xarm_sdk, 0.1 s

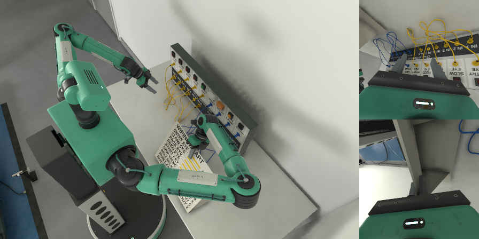R 371 -253 1025, -52 -8 -85, 85 -15 -50, 3. L 498 212 1047, 46 -46 -76, 71 71 0, 66. Base. Camera -26 -627 2127, 37 43 -82, 77 -64 0
right.set_servo_cartesian([370.9, -252.7, 1025.3, -149.6, 8.7, 84.8])
right.set_gripper_position(22)
left.set_servo_cartesian([497.6, 212.0, 1047.0, -179.9, 40.3, 134.9])
left.set_gripper_position(509)
base.move(0.0, 0.0, 0.0)

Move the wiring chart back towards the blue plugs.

right.set_servo_cartesian([375.9, -253.2, 1024.7, -149.4, 8.7, 84.9])
right.set_gripper_position(2)
left.set_servo_cartesian([497.5, 212.0, 1047.1, -180.0, 40.3, 134.8])
base.move(0.2, 0.0, 0.0)
